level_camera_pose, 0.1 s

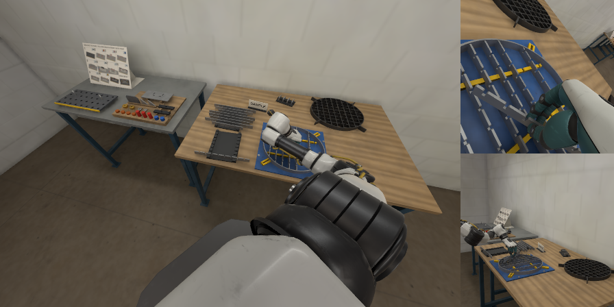R 301 617 536, 3 100 0, 96 -3 28, 0, tips 15 40 124, 24 54 125, 6 54 125, -10 43 56, -22 42 51. Base. Head -38 52. Camera 698, 0 79 61, 100 0 0
R575654384503600500596497528000t500500500i500500500m500500500r500500500l500500500 B500500500 E500500

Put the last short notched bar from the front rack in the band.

R589654384504600500599496511000t501512496i498493497m500493497
